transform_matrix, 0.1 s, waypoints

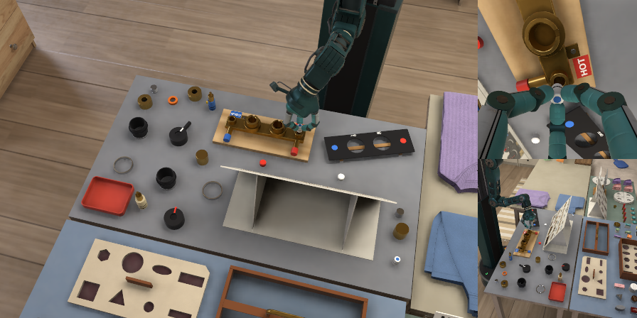R 346 -24 88, 0 1 -100, -80 60 0, 10, tips 0 -14 152, 12 7 152, -12 7 152. Base. Camera 1197 227 1321, -46 -25 -85, -43 90 -3
matrix: -0.599 -0.801 0.002 0.346 -0.801 0.599 0.006 -0.024 -0.006 0.002 -1.000 0.088; gripper: 0.010; thumb: 0.000 -0.014 0.152; index: 0.012 0.007 0.152; middle: -0.012 0.007 0.152
base: 0.000 0.000 0.000

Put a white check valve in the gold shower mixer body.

matrix: -0.608 -0.794 0.001 0.341 -0.794 0.608 0.006 -0.027 -0.006 0.003 -1.000 0.082; gripper: 0.000; thumb: 0.000 -0.007 0.149; index: 0.002 0.001 0.146; middle: -0.001 0.001 0.146
